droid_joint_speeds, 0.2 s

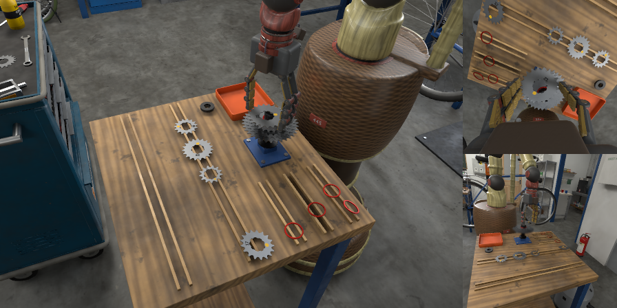R joints -1 -2 35 108 1 38 -5, 477 6 161, 1 1 -100, 10 -100 0, 88. Torso joints 255. Base. Camera 1000 391 668, -51 -48 -71, -71 71 3

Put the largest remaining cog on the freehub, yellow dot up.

[0.06, -0.19, 0.07, 0.25, 0.00, -0.13, -0.69, 0.38, 0.000, 0.000, 0.000, 0.00]
